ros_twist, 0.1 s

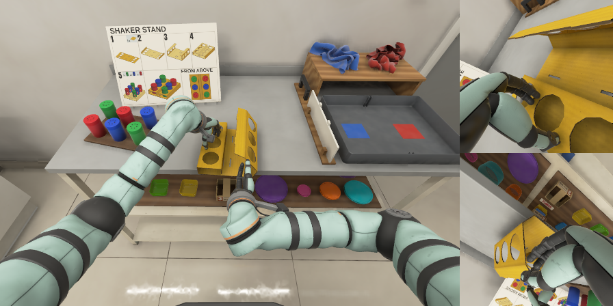R 480 -46 922, 96 -13 26, 28 16 -95, 13, tips 12 26 104, 18 52 105, 3 52 105. L 629 60 868, 0 0 -100, -90 45 0, 55, tips 12 -6 104, 18 -75 105, 4 -73 105. Base. Head 0 42. Camera 137 -1 1369, 66 0 -75, 0 -100 0

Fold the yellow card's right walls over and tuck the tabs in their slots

right_twist: {linear: {x: 0.005, y: 0.000, z: -0.005}, angular: {x: 0.00, y: 0.00, z: 0.00}}
right_gripper: {position: 0.013}
right_thumb: {thumb_x: 0.000, thumb_y: 0.000, thumb_z: 0.000}
right_index: {index_x: 0.000, index_y: 0.000, index_z: 0.000}
right_middle: {middle_x: 0.000, middle_y: 0.000, middle_z: 0.000}
left_twist: {linear: {x: 0.000, y: 0.000, z: 0.000}, angular: {x: 0.00, y: 0.00, z: 0.00}}
left_gripper: {position: 0.058}
left_thumb: {thumb_x: 0.000, thumb_y: 0.000, thumb_z: 0.000}
left_index: {index_x: 0.000, index_y: 0.000, index_z: 0.000}
left_middle: {middle_x: 0.000, middle_y: 0.000, middle_z: 0.000}
cmd_vel: {linear: {x: 0.000, y: 0.000}, angular: {z: 0.00}}
head: {pan: 0.00, tilt: 0.00}
